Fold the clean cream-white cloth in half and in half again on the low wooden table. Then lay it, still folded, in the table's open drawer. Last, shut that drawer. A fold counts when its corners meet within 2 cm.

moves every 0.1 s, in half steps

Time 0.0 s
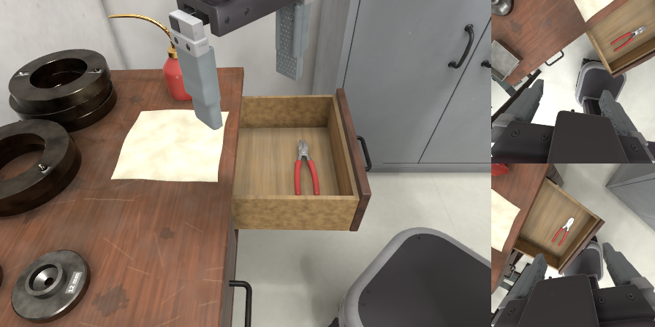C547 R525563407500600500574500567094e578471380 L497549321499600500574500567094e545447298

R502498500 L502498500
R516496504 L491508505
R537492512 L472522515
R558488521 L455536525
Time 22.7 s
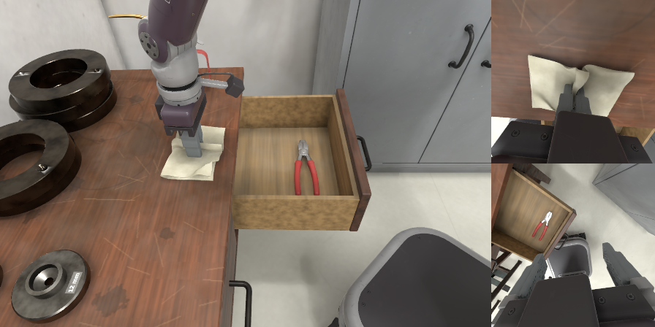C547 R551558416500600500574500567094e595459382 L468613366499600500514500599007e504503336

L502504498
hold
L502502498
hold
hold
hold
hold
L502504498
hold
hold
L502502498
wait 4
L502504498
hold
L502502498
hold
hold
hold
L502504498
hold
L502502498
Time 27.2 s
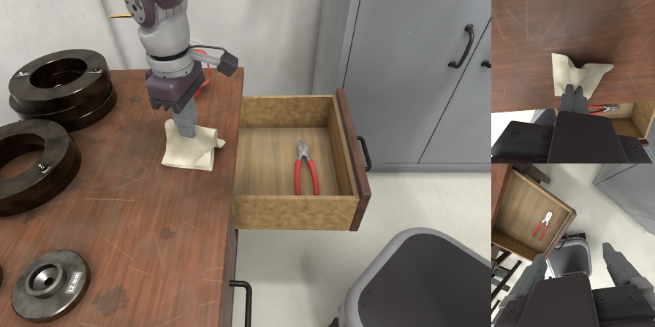C547 R551558416500600500574500567094e595459382 L467598366500600500538500593003e506493335

L491468505490552515500
L491484505486552519500
L491488505486552521500
L491490507485554523500
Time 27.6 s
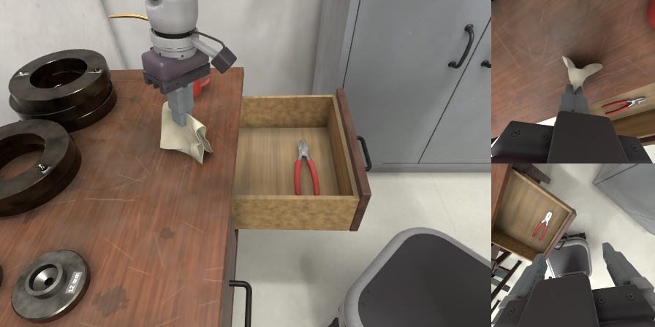C547 R551558416500600500574500567094e595459382 L465594368486599494569514571003e510489337

L491492509487554523500
L491494509488552521500
L491494509488552521500
L493496509487552523500
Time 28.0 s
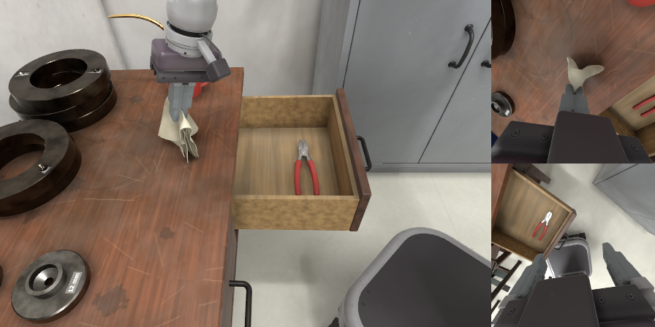C547 R551558416500600500574500567094e595459382 L463593370468595495587532537003e514487339

L495496509487552523500
L497498510487552523500
L503502508487550525500
L521520506491530531500
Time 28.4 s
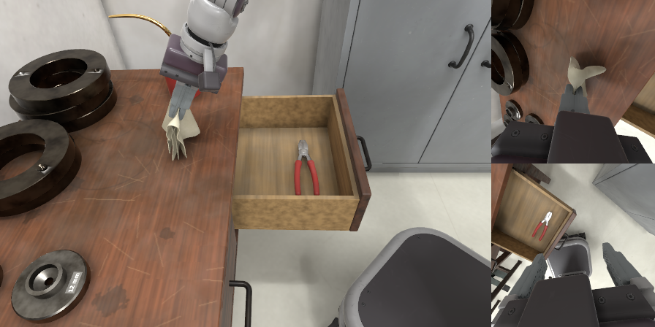C547 R551558416500600500574500567094e595459382 L462593372451587502587549499003e518488339

L542536507496510538500
L556540504502502534500
L564540501503502525500
L569540498
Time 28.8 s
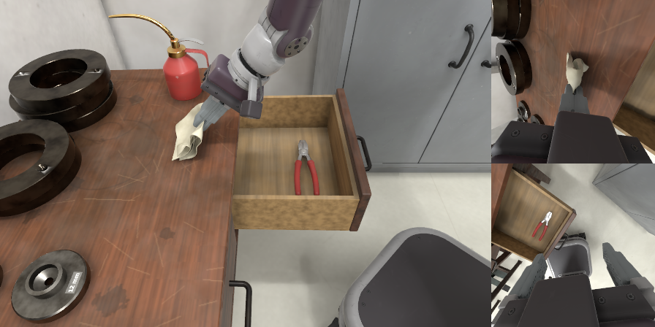C547 R551558416500600500574500567094e595459382 L474602372433575504574567495003e530498341

L569536496500500504500
L563532495
L551524498
L530512497
